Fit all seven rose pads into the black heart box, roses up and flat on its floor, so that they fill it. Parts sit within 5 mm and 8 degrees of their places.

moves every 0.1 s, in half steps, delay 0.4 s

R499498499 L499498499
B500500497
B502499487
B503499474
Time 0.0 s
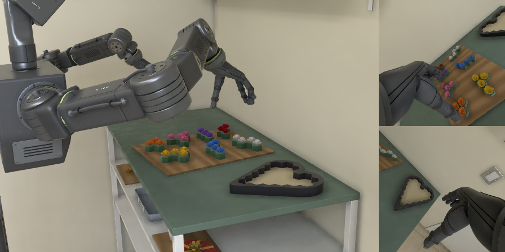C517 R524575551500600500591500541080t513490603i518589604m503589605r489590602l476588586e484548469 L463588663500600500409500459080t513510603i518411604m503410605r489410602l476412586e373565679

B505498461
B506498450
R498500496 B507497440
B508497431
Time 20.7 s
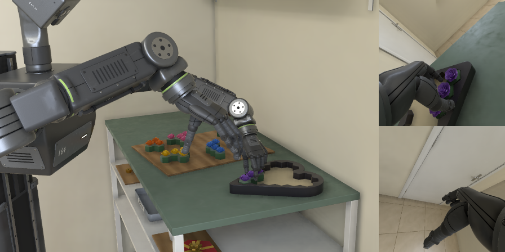C517 R507575459500600500597500476080t513490603i518589604m503589605r489590602l476588586e425548420 L542641592500600500467500594030t513490605i512432605m505463562r492466555l482467550e475573647

L491438516499492499500
L481434542500482500500
L473440567500470500500
L466456587500462500500
L463470596499458501500
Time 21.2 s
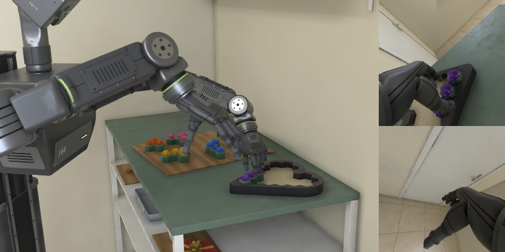C517 R507575459500600500597500476080t513490603i518589604m503589605r489590602l476588586e425548420 L542636592500600500466500594032t513492605i512430605m505463562r492466555l482467550e473571650

L464486599499458501500
L465494597500458500500
L465498594500458500500
L465498594501458501500
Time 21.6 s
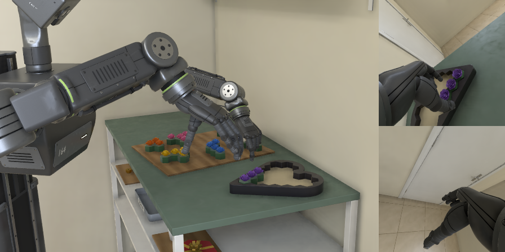C517 R507575459500600500597500476080t513490603i518589604m503589605r489590602l476588586e425548420 L537627603501600500450500587032t513492605i512430605m505463562r492466555l482467550e461568658

L463498596501456501500
L465498597501456501500
L463498596500456500500e429504514
L463498596500458500500
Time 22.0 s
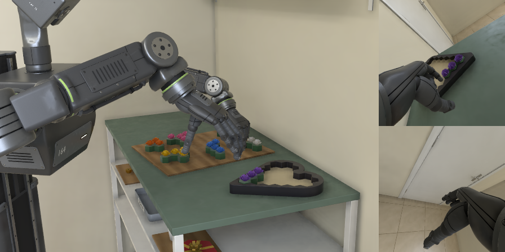C517 R507575460500600500597500476080t513490603i518589604m503589605r489590602l476588586e425548420 L532626618500600499433501574032t513492605i512430605m505463562r492466555l482467550e450568663

L463498596500458500500
L462500597500458500500
Re503500500 L462508597500456500500e444502503
L463518596503458500500
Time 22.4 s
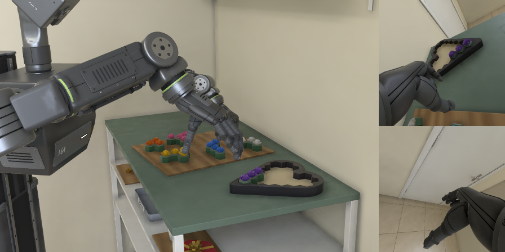C517 R507575460500600500597500476080t513490603i518589604m503589605r489590602l476588586e425548420 L526626635500600499416500554032t513492605i512430605m505463562r492466555l482467550e437568667

L467526586503462500500
L469528574501466501500
L475524558500474500500
L480518544500480500500
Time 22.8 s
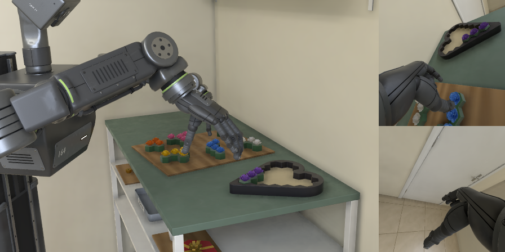C517 R507575460500600500597500476080t513490603i518589604m503589605r489590602l476588586e426548420 L520626651500600499405501531032t513492605i512430605m505463562r492466555l482467550e426568668

L489510525
L494502510
hold
hold
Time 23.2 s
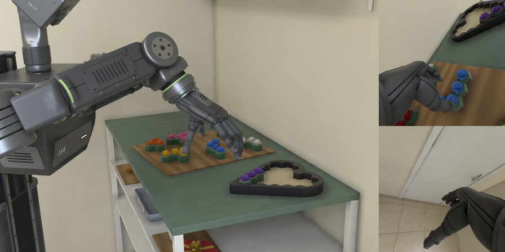C517 R507575460500600500597500476080t513490603i518589604m503589605r489590602l476588586e426548420 L515631665500600499401500510032t513492605i512430605m505463562r492466555l482467550e420568668

L499502499
L499506499
L499512499501498501500
L499518499
L499524499
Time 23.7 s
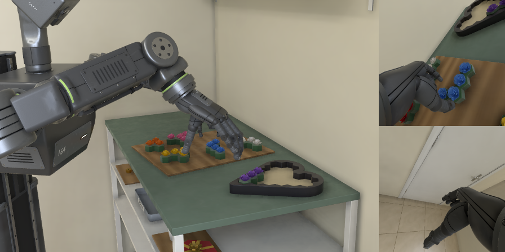C517 R507575460500600500597500476080t513490603i518589604m503589605r489590602l476588586e426548420 L514632668500600500400500506032t513492605i512430605m505463562r492466555l482467550e419568668

L499528499
L499530499
L499530499
L499526499
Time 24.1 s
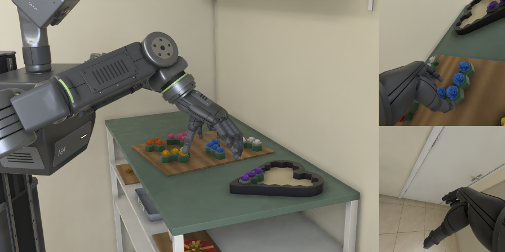C517 R507575460500600500597500476080t513490603i518589604m503589605r489590602l476588586e426548420 L514635668500600500400500505032t513492605i512430605m505463562r492466555l482467550e420568668

L496524499
L499518499
L497514500e501508499
L499506499
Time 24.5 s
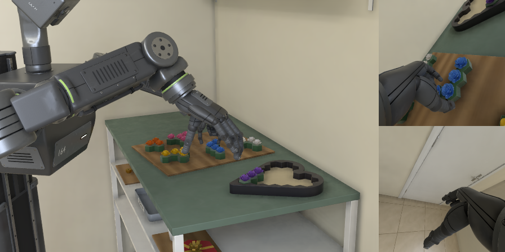C517 R507575460500600500597500476080t513490603i518589604m503589605r489590602l476588586e426548420 L514640668500600500400500505032t513492605i512430605m505463562r492466555l482467550e422568668

hold
hold
hold
Lt500495500i500505500
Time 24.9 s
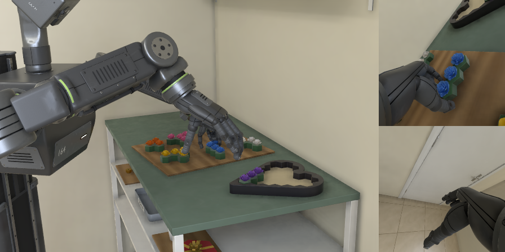C517 R507575460500600500597500476080t513490603i518589604m503589605r489590602l476588586e426548420 L514644668499600500400499505032t513492605i512430605m505463562r492466555l482467550e423568668

hold
Lt500495500i500505500
Lt500496500i500505500
Lt500496500i500505500
Lt500496500i500505500
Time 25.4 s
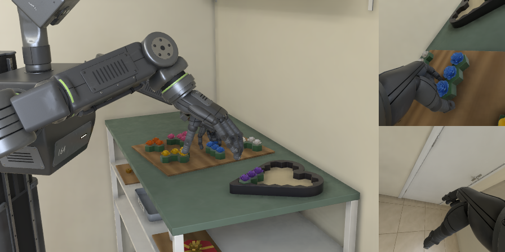C517 R507575460500600500597500476080t513490603i518589604m503589605r489590602l476588586e426548420 L514644668500600500400500505032t513491605i512431605m505463562r492466555l482467550e423569668

Lt500496500i500505500
Lt500496500i500502500
Lt500495499i501505499
Lt501488497i502512497m500500498r500500498l500499498
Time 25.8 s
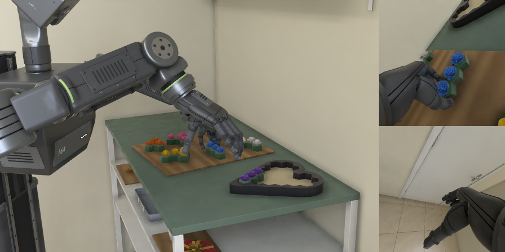C517 R507575460500600500597500476080t513490603i518589604m503589605r489590602l476588586e426548420 L514644668500600500400500505023t513486605i512437605m505463562r492466555l482467550e423569668

Lt502480495i503520494m500500497l501500498
Lt502480495i503520494r500500497
Lt502480495i503521494m500500497l501500498
Lm500500497r500500498
L497492500i502520494r500500498l500500498
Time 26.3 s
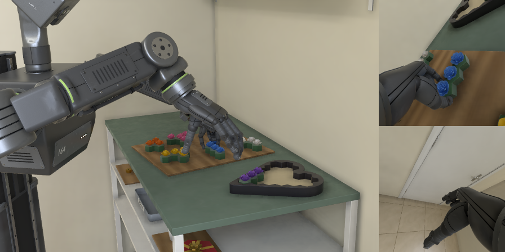C517 R507575460500600500597500476080t513490603i518589604m503589605r489590602l476588586e426548420 L514644668500600500400500505018t513483604i513440605m505463561r492466555l482467549e423569668

L497482500501500499500t502479494m500500497r500500498l500500498
L499466499
L500450497m500500498r500500498l500499498
L504438490500504500500m500500498r500500498
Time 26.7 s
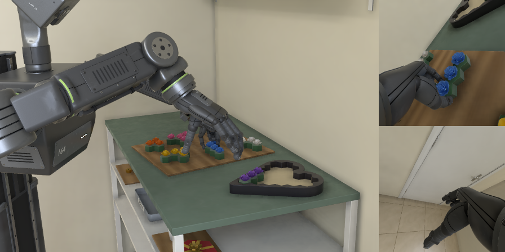C517 R507575460500600500597500476080t513490603i518589604m503589605r489590602l476588586e426548420 L514644668500600500400500505018t513483604i514441605m505463558r492466552l483467547e423569668

L511428475500512500500
L521430458500520500500
L532440440499528499500m500499499r500499499l500499499
L539456428499532499500
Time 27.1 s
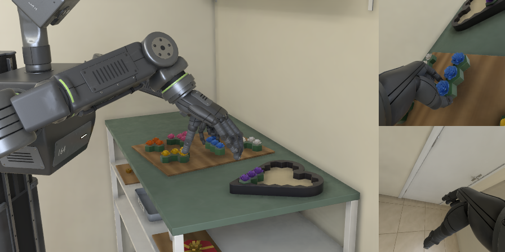C517 R507575460500600500597500476080t513490603i518589604m503589605r489590602l476588586e426548420 L514638668500600501400500505017t513482604i513441605m505463555r492467550l482466545e421569668

L543472421500536500500
L546484418500538500500
L547492416500540500500r500499499
L547496416499540499500
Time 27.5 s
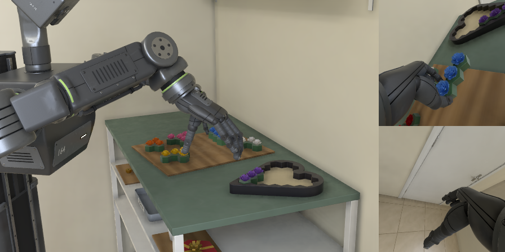C517 R507575460500600500597500476080t513490603i518589604m503589605r489590602l476588586e426548420 L518627661500600501401500517018t513482604i513441605m505463553r492466548l482466543e422568668

L547498416499538499500
L546498418499538499500
L544498416500538500500
L546498418500538500500
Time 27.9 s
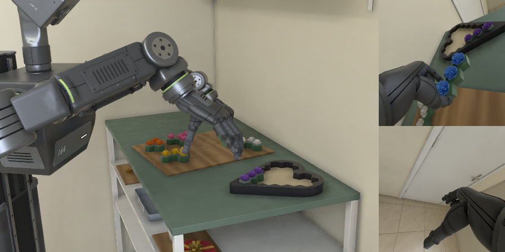C517 R507575460500600500597500476080t513490603i518589604m503589605r489590602l476588586e426548420 L526625647500600501408500539018t513482604i513441605m505462553r492465548l482465543e432568668

L546498418500538500500
L547498416499540499500
L547498416499540499500
L547498416499538499500
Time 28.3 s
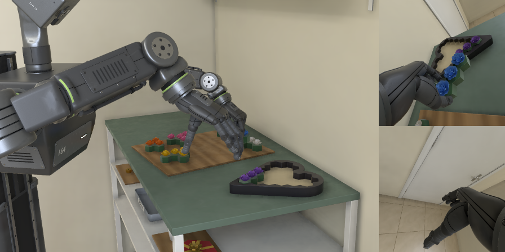C517 R507575460500600500597500476080t513490603i518589604m503589605r489590602l476588586e426548420 L535625633500600500419500559018t513482604i513441605m505462553r492465547l482465543e444568665

L547498416501538499500e585496449
L547500416501538499500
L549504418501538499500
L543514424499534499500
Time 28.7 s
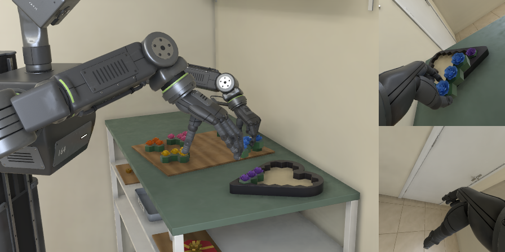C517 R507575460500600500597500476080t513490603i518589604m503589605r489590602l476588586e426548420 L545625617500600500437500578018t513482604i513441605m505462553r492465547l482465543e462568658

L536524435499530499500
L525530453499522499500
L515530471501514499500t503480495r499499499
L506524484
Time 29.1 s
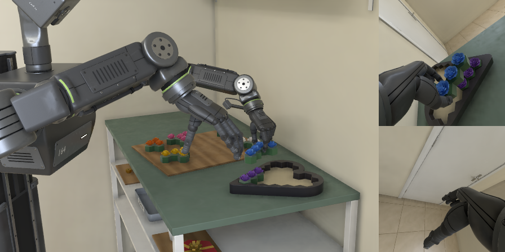C517 R507575459500600500597500476080t513490603i518589604m503589605r489590602l476588586e426548420 L552626605500600500454500589018t513482604i513441605m505462553r492465547l482465543e472568650

L500514494501502499500
hold
hold
hold
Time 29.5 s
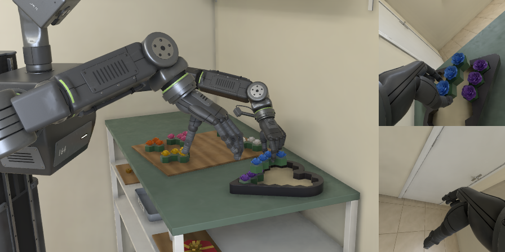C517 R507575459500600500597500476080t513490603i518589604m503589605r489590602l476588586e425548420 L557631597500600500466500594018t514482604i513441605m505462553r491464547l482465543e482572640

L499500499500502500500
L499504499499506501500
L500508497
L500510500499504501500
L499510499
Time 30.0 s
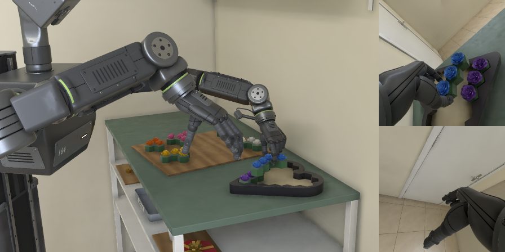C517 R507575459500600500597500476080t513490603i518589604m503589605r489590602l476588586e425548420 L557632597500600500466500594018t514482604i513441605m505462553r491464547l482465543e482572640

L497510500
L497510500
L497510500
L497510500
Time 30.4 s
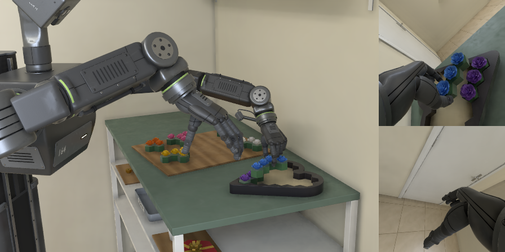C517 R507575459500600500597500476080t513490603i518589604m503589605r489590602l476588586e426548420 L557634597499600499469501595018t514482604i513441605m505462553r491464547l482465543e483573639

L499512499
L499510499
hold
L497500500
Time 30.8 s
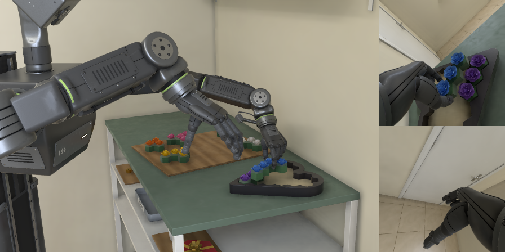C517 R507575459500600500597500476080t513490603i518589604m503589605r489590602l476588586e426548420 L557636597499600499469501595018t514482604i513441605m505462553r491464547l482465543e483574639

hold
hold
hold
L497500500501500501500
